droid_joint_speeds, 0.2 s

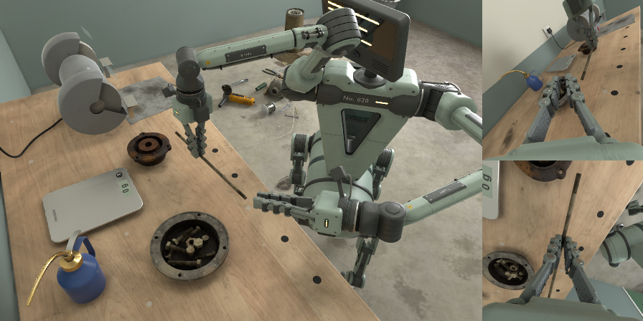R joints 144 -18 116 97 41 82 64, 451 -417 101, 1 0 -100, -80 60 0, 6. L joints 107 15 -106 70 10 44 75, 609 -210 142, -9 -98 -16, -94 14 -32, 12. Torso joints 230. Camera 1079 -137 715, -70 -18 -69, -25 97 0

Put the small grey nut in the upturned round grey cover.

[-0.03, -0.13, -0.03, 0.62, 0.14, -0.38, 0.00, 1.00, 0.05, -0.08, 0.08, 0.02, -0.46, -0.35, -0.87, 1.00, -0.001]
